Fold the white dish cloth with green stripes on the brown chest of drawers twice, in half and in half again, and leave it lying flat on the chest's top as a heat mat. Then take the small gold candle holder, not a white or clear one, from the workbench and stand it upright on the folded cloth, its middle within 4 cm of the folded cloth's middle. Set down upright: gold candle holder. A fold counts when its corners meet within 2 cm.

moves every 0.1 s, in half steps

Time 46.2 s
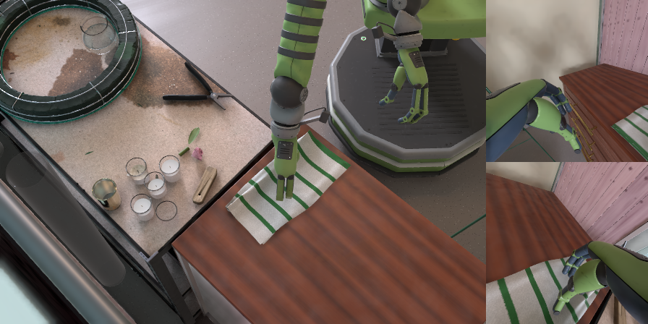C564 R514832404501600504483504402056t515506646i523576644m506576643e538715498 L579816441473589464444516581057t515495646i523423644m506423643e649712513

R516494540500526500500
R522494555500536500500
R523494565500544502500
R524492571500546502500
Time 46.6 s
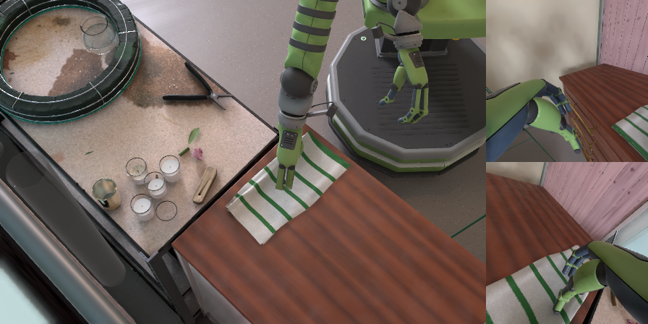C564 R516832411502600504467504406056t515506646i523576644m506576643e547710499 L579816441473589464444516581057t515495646i523423644m506423643e649712513

R525490573500548502500
R525490573500548502500
R525490573500548502500
R524490571500546502500
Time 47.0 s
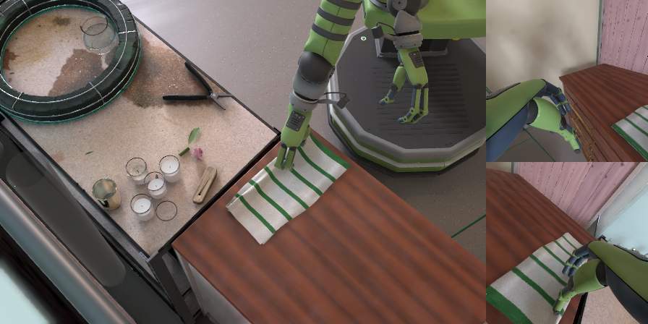C564 R520831423502600503444504417056t515506646i523576644m506576643e565705499 L579816441473589464444516581057t515495646i523423644m506423643e648712513

R519502562500538502500
R513516547500528502500
R504530532500518500500
R499538520
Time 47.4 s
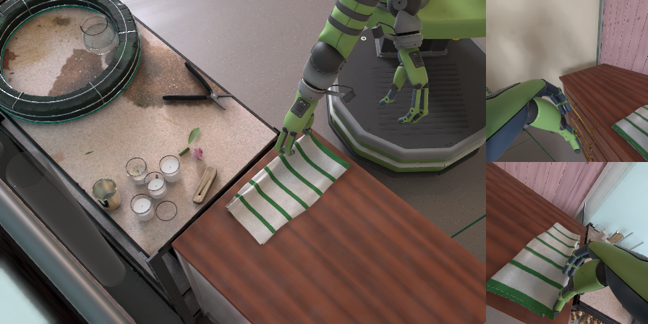C564 R522833431502600502430503429056t515506646i523576644m506576643e577704497 L579816441473589464444516581057t515495646i523423644m506423643e648712513

R498538512
R495534509
R499524506
R499510504
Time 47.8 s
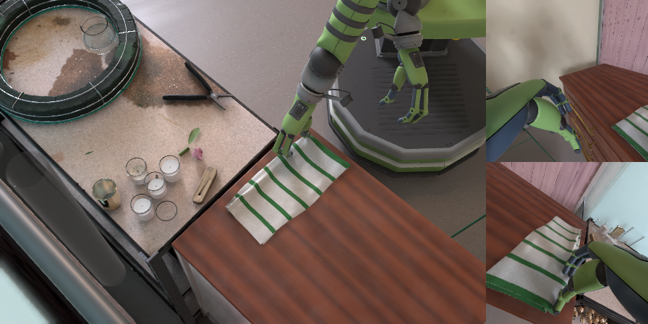C564 R521839432502600502429503430056t515506646i523576644m506576643e574706494 L579816441473589464444516581057t515495646i523423644m506423643e648712513

R500486502
R498462498
R481452480
R460454457
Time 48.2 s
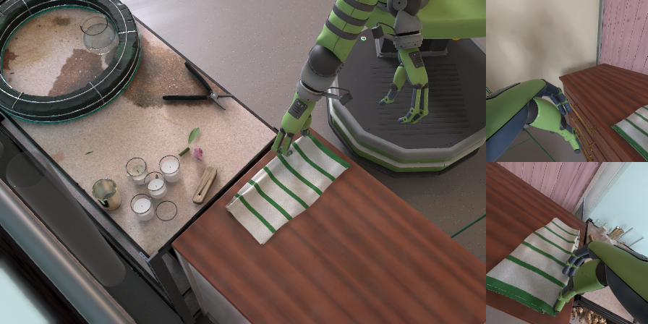C564 R521835432503600502429503430056t515506646i523576644m506576643e575705496 L579816441473589464444516581057t515495646i523423644m506423643e648712513

R434468435
R420482418
R422492420
R432496431
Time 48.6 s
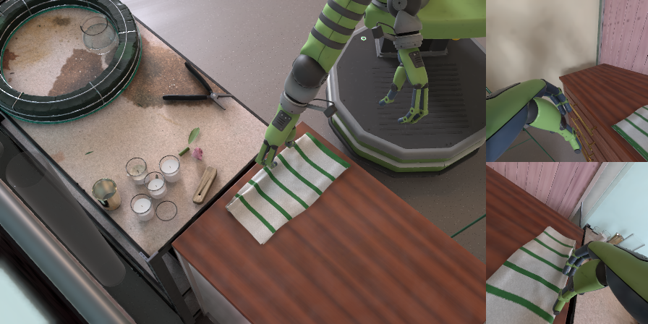C564 R510832420503600503429504430056t515506646i523576644m506576643e570709491 L579816441473589464444516581057t515495646i523423644m506423643e648712513

R455496454
hold
hold
hold
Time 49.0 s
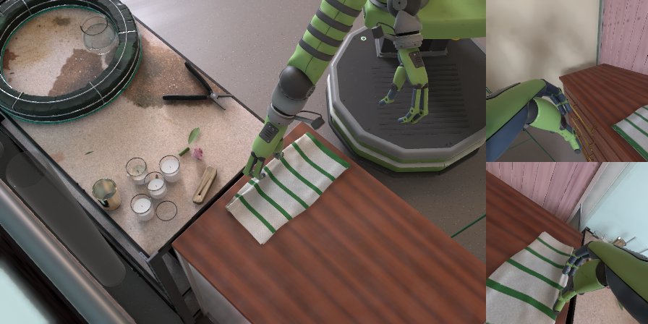C564 R504832414503600503429504430056t515506646i523576644m506576643e566713487 L579816441473589464444516581057t515495646i523423644m506423643e648712513

hold
R500510500
R502524500
R500532502
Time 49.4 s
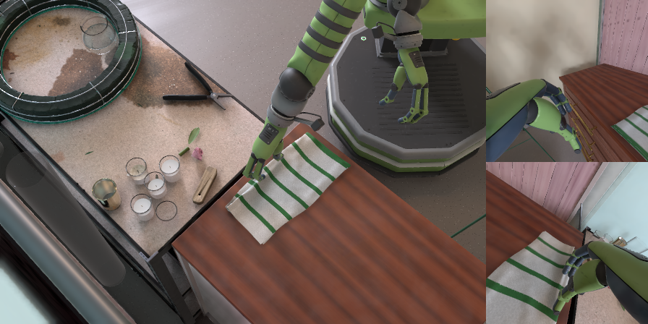C564 R504834414503600502429503430056t515506646i523576644m506576643e565713487 L579816441473589464444516581057t515495646i523423644m506423643e648712513

R499532504
R499528506
R497520507
R498492502
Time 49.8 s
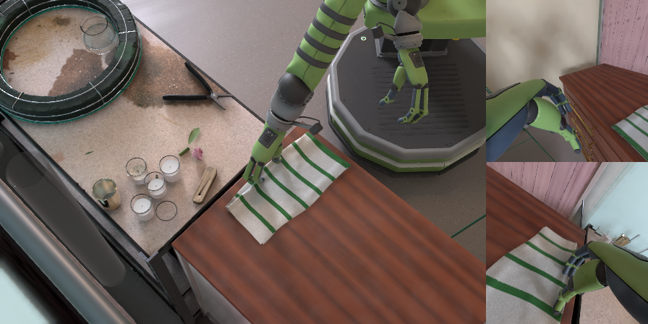C564 R503838414503600502429503430056t515506646i523576644m506576643e563715485 L579816441473589464444516581057t515495646i523423644m506423643e648712513

R495462493
R479452467
R459460437e483524480
R439478412e464550457
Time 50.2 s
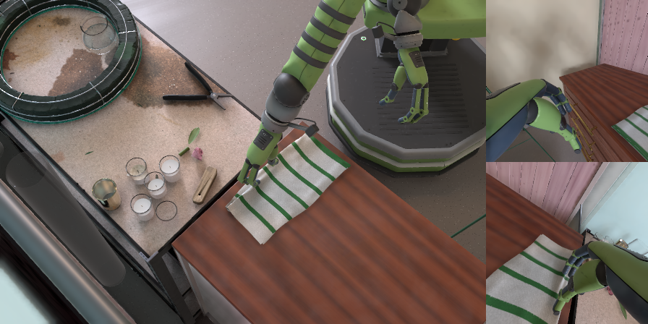C564 R499833408503600502429504430056t515506646i523576644m506576643e563716485 L579816441473589464444516581057t515495646i523423644m506423643e648712513

R429490401e454568446
R433502413e454570448
R446512435e460564457
R461522465e466546473
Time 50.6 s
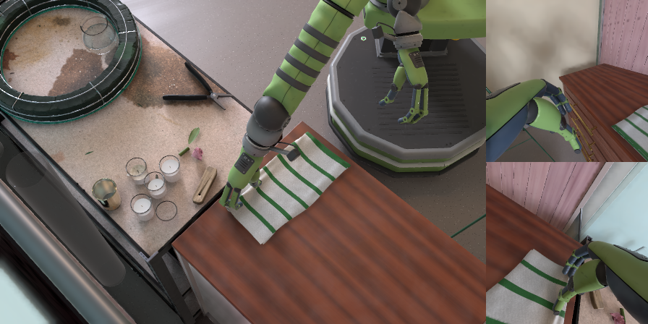C564 R489833395503600503429504430056t515506646i523576644m506576643e557726477 L579816441473589464444516581057t515495646i523423644m506423643e649712513

R475528491e472530486
R481528507
R486526514
R490518514
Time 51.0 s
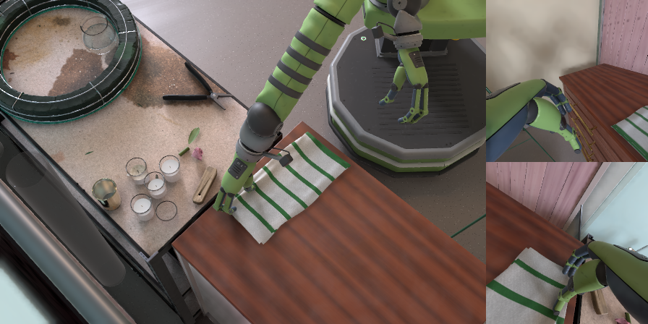C564 R486838395503600503429504430056t515506646i523576644m506576643e553729475 L579816441473589464444516581057t515495646i523423644m506423643e649712513

R497504508
R505478503
R513458504
R542452512
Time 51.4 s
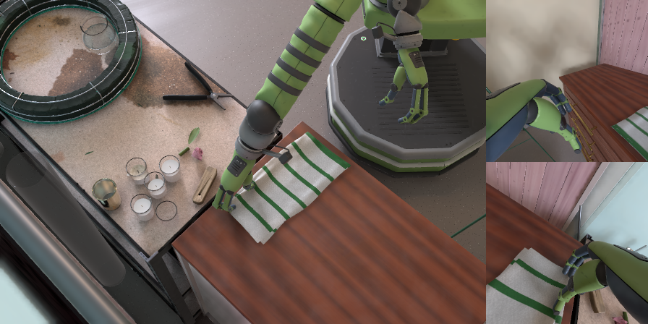C564 R486836396503600502429503430055t515506646i523576644m506576643e553728476 L579816441473589464444516581057t515495646i523423644m506423643e649712513

R578460521
R610476533
R629488538
R622496537
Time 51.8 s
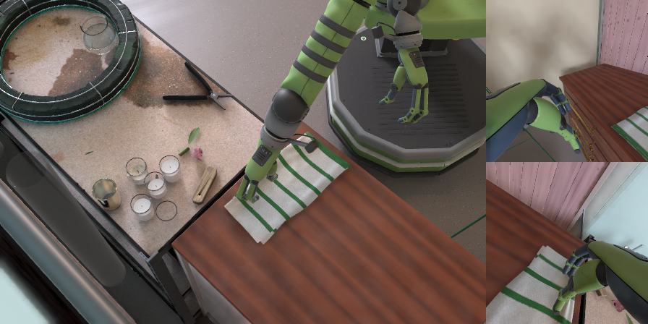C564 R502832400502600502429503430055t515506646i523576644m506576643e563720480 L579816441473589464444516581057t515495646i523423644m506423643e649712513

R603498532
R566498521
R536498511
R513498506
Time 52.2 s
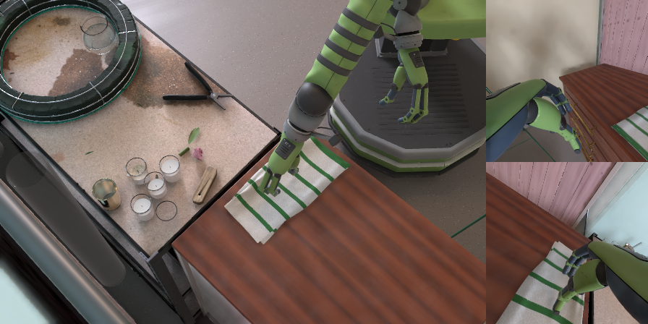C564 R513832404502600502429503430055t515506646i523576644m506576643e573716482 L579816441473589464444516581057t515495646i523423644m506423643e649712513

hold
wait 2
R504508501
R504518499
R504530499
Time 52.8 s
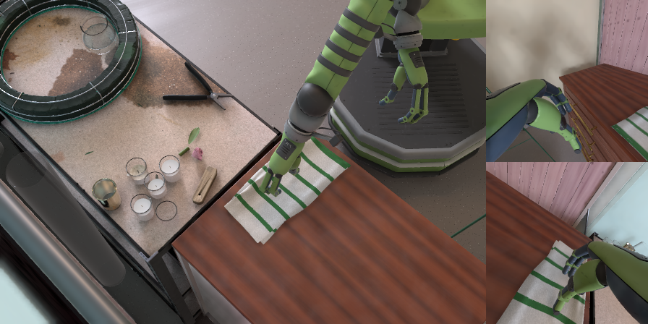C564 R513833404503600502429503430055t515506646i523576644m506576643e574717481 L579816441473589464444516581057t515495646i523423644m506423643e649712513

R502532500
R504532501
R504528501
R504518501500496502500
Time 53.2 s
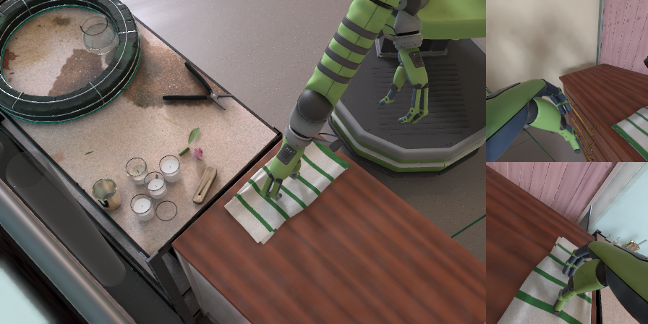C564 R514839403503600502429504430055t515506646i523576644m506576643e573719479 L579816441473589464444516581057t515495646i523423644m506423643e649712513

R504508499500490502500
R508506499502480500500
R512506498502470500500
R514506496502462498500i501501501m500501501
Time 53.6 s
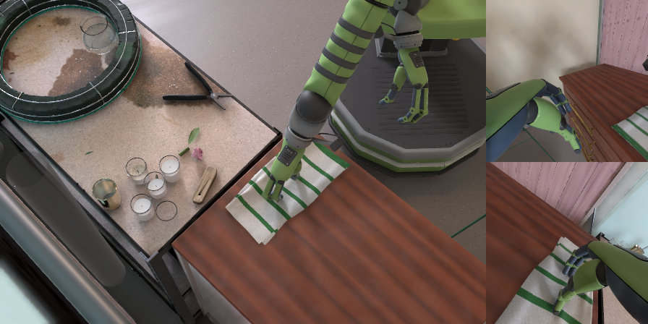C564 R514839403501600503435503424055t515505646i522575643m506576643e569719480 L579816441473589464444516581057t515495646i523423644m506423643e648712513

R517506494502456498500i501502501
R519506489502452498500
R522506485502450498500t499499500
R524506482500450498500i501503501m500502501
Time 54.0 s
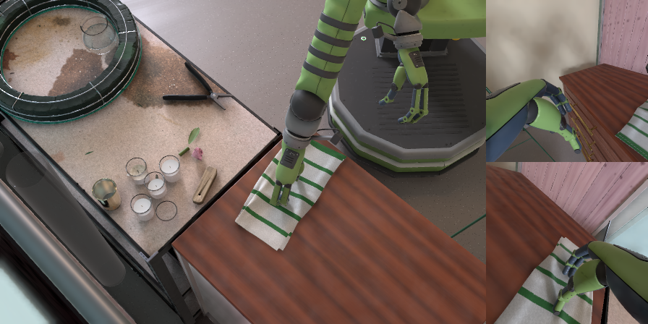C564 R516839401501600503454503411055t515505646i523575643m506575643e555717485 L579816441473589464444516581057t515495646i523423644m506423643e648712513

R526506482500450498500t500499500
R528506484502450498500m501503501
R532506485502450500500i502504501
R535506487502450500500
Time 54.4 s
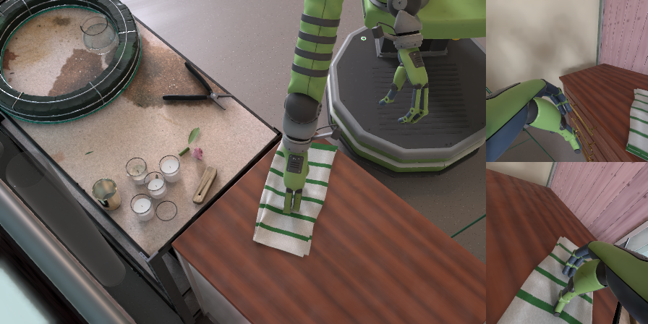C564 R519839398500600503479503402057t514504645i523575643m506576643e542719490 L579816441473589464444516581057t515495646i523423644m506423643e649712513

R535506493502450498500t501501500
R536506499502450498500m500503501
R537506505502450498500
R538506511502450498500
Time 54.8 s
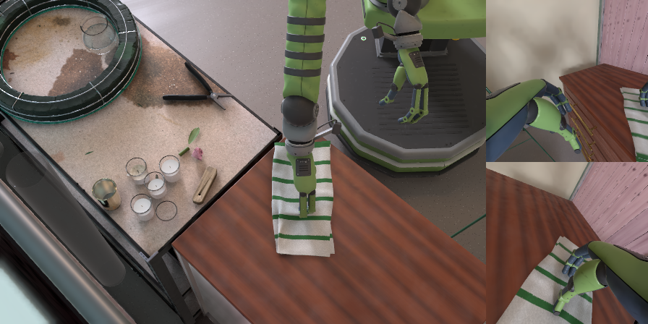C564 R524839397499600503505503400057t515505646i524577644m507577644e531723494 L579816441473589464444516581057t515495646i523423644m506423643e649712513

R537506517502450498500i500503501
R536506525504450499500
R537506531504448499500m499501501
R535506535504448499500i501501501
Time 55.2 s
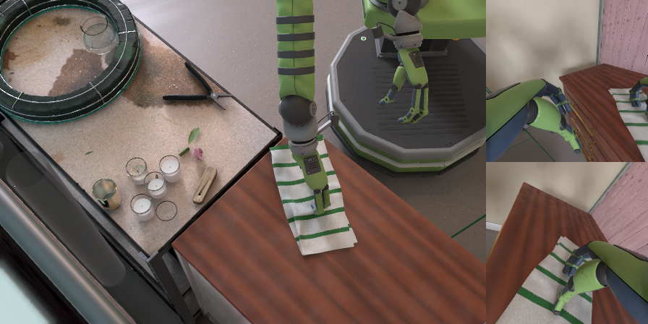C564 R530839399498600502532503405057t515506646i523578644m506578644e522727498 L579816441473589464444516581057t515495646i523423644m506423643e649712513

R534506540502450500500
R534506542502450500500t500499500i501500501m500500501
R534508544502450500500i501500501 L498498498
R532508542504452499500i501500501m500499500 L484504488501496504500
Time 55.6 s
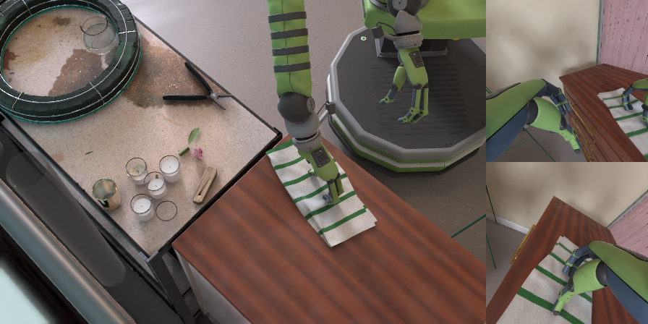C564 R535839404497600501555503417058t515505646i523577644m506578644e516731503 L578816441473589464444516581057t515495646i523423644m506423643e649712513

R530508538504454499500i501500501 L464512475501492506500
R525508533504462499500 L444520461501490510500
R520504525504472499500i501500500 L428524452502488512500
R513492518504482499500 L422526446500486512500
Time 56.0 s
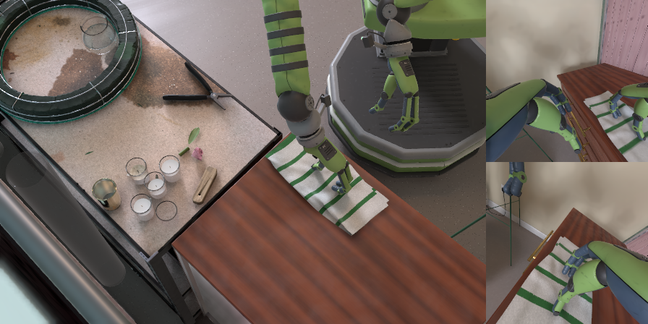C564 R538839409498600501572503430057t515505646i523576644m506577644e512733504 L571818435471589463439513578057t515495646i523423644m506423643e643718509

R505472509i501501500 L417528445500486514500
R495448497502496502500 L417528445500486514500
R483430482500502502500 L417528445500486514500
R469442466500506502500i499500500 L419532445500486514500
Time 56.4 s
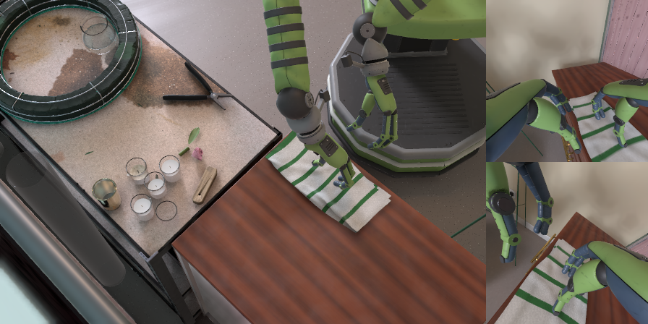C564 R538833409497600502574504433057t515505646i524577644m506577644e513731505 L558823426468587461432508573057t515495646i523423644m506423643e633730504

R459466455502508502500 L424536448500486512500
R466500460 L444546461501490510500
R478522475 L467552478
R493524491500502500500 L487542492
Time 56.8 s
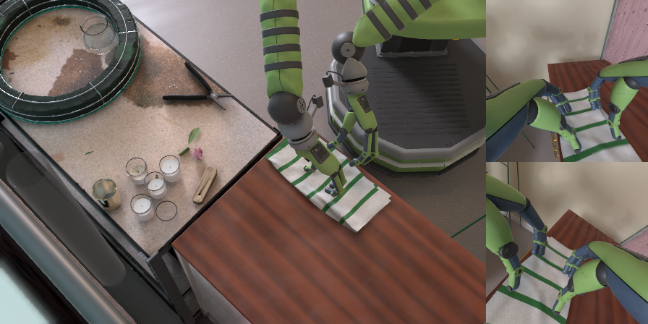C564 R532831403497600504572505431057t515505646i523577644m506577644e514733502 L547830419466585460428504569057t515495646i523423644m506423643e626745500

hold
L500508500498500502500
L502500502
hold
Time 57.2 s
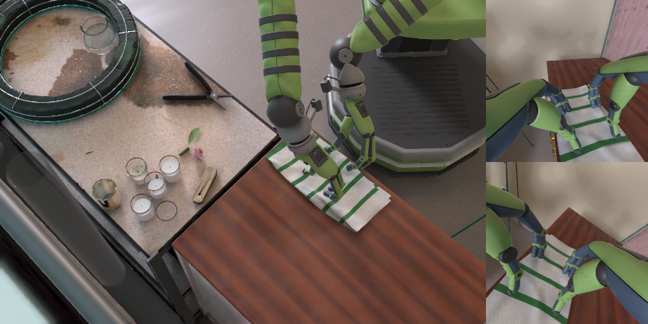C564 R532833403497600503572504430057t515505646i523577644m506577644e513734501 L547833418466585460427503569057t515495646i523423644m506423643e624747500

hold
R499508496500504500500 L505506495500504500500e504506487
R497518492500508502500 L507516489500508500500
R497530490 L508526487
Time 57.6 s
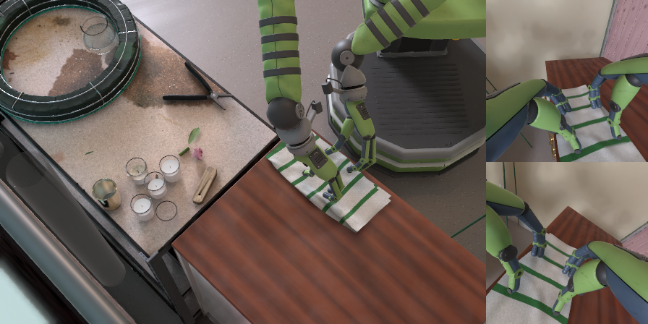C564 R532835402497600504570505429057t515505646i523577644m506577644e513735501 L547834417465585461429503570057t515495646i523423644m506423643e625747499

R499532494500506500500 L505530491
R500532500 L504530497
R500528502498502500500 L502528500
hold
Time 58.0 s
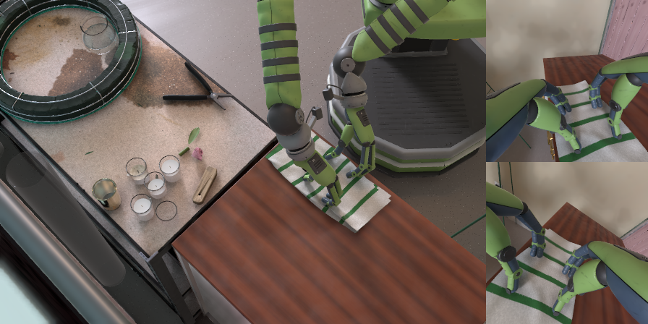C564 R532839401497600503569504427056t515505646i523576644m506576644e513737499 L547839416464585461430503571057t515495646i523423644m506424643e625749498

hold
Ri500501500m500501500 L502508502
R498512502
Lm499499501
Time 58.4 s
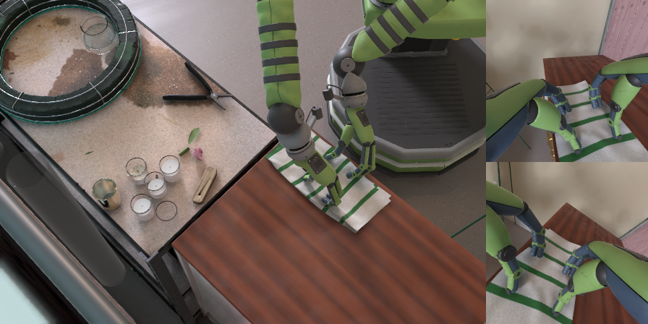C564 R532839401498600502569503427056t515504645i523575643m506576643e512738499 L547839416464585461430504571057t515495646i523423644m507424643e624750498

Rt500501500 Lm499499502
R500510502t500505501i500496501m500496501 Lt499495500i500505500m499504501
R502510500 L504508499
R504510499505500503500m500496501 L506508497t500495501i500505500
R504512499t500505500i500495500m500495500 L508508497t500495500i500505500m500504501
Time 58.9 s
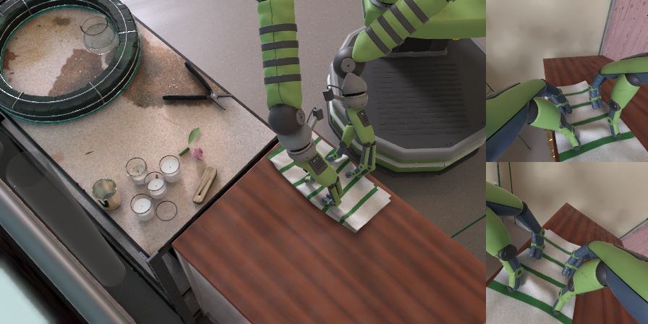C564 R532839400497600502569504427051t515506646i523572643m506572643e513738498 L548839416464585460430504571048t515491646i523428644m507427643e625750498

R504512499m500495500 L508508497t500495500i500505500m500504501
R504512499t500505500i500496500m500496500 L507508495500500500500i500505500m500504501
R506510497505500503500t500505501i500496501m500496501 L507508495t499495500i500505500m499504501
R506510497t500505501m500496501 L507506495t499495500i500505500m499504501
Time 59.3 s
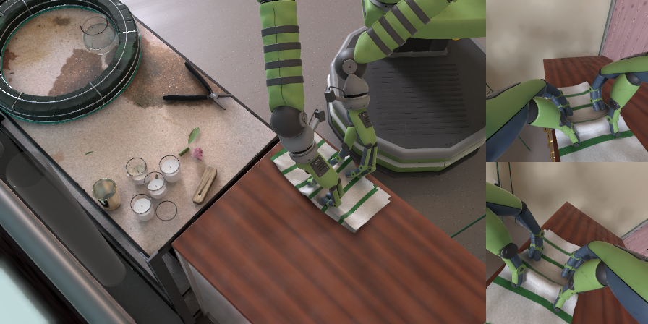C564 R533839399496600504569505427041t515510646i523567643m506566643e514738497 L549839415465585460430504571037t516485647i523435644m507432643e625750497

R506510497505500503500i500496501m500496501 L508506497t499495500i500505500m499503501
R506512499t500505500i500496500m500496500 L508508497500498500500t499495500i500505500m500503501
R506512497505500503500i500496500m500495500 L506508497500498498500t499495500i500505500m500503501
R506510497505500505500t500505500i500496500m500496500 L506506497497496496500t499495500i500505500m500503501
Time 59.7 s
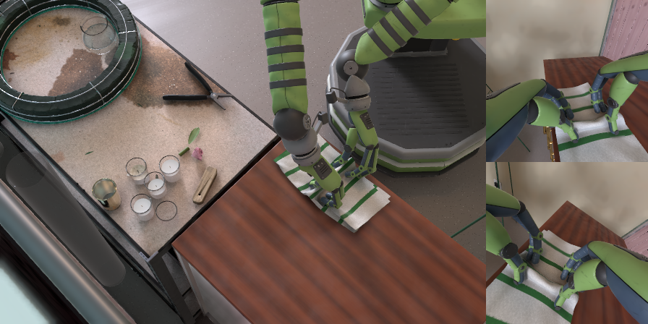C564 R534839398495600505569507428032t515513646i523561643m506560643e515738495 L550839414465584459429505571025t516479647i523441644m507437642e625750497

R506510497505500505500t500505500i500497501m500496501 L506506497497496494500t499495500i500505500m499503501
R506510497505500505500t500505500i500498501m500496501 L506506497495494495500t499495500i500505500m499503501
R506510497t500505500i500498501m500496501 L506506497493492493500t499495500i500505500m500503501
R506510497505500503500t500505500i500498501m500496501 L506506499491490491500t499495500i500505500m500503501
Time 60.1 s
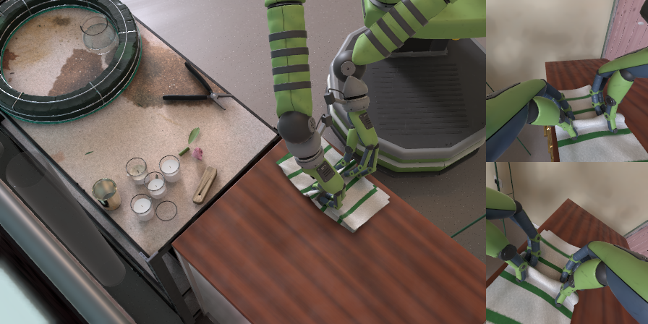C564 R535839397493599507568510428021t515518647i523555643m506554643e517738493 L550839413468584456428508569015t516475647i523447644m506441643e624752498

R508510497505500503500t500505500i500498501m500496500 L504506499486488488500t499495500i500505500m500503501
R508506497505500505500t500505500i500498501m500496500 L504504499484486484500i500505500m500504501
R508506497505500505500t500505500i501498501m500496500 L502504500479482479500t499495500i500506500m500504501
R508506497507500505500t500505500i501498501m500496501 L500504500474478475500i500507499m500505500
